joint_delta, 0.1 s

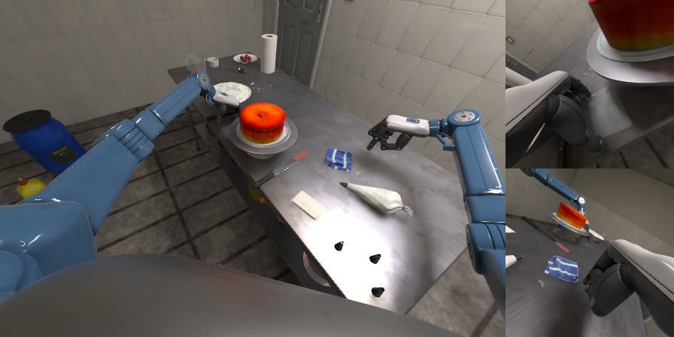R joints 51 31 -19 52 94 -85 -69, 880 -327 76, 4 41 -91, 35 85 40, 0, tips 30 62 114, 24 68 177, 9 62 105, -14 57 94, -32 55 85. L joints 65 31 -52 45 83 -62 -45, 969 339 20, 1 0 -100, -69 72 -1, 118, tips 21 3 176, 30 -135 178, 6 -138 178, -18 -136 173, -39 -137 151. Torso joints 384. Camera 137 18 656, 65 16 -75, 23 -97 0

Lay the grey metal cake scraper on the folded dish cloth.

R500500500501500500500500t500500500i500500500m500500500r500500500l500500500 L503499500498499497501499t500500500i500499500m500501500r500500500l500500500
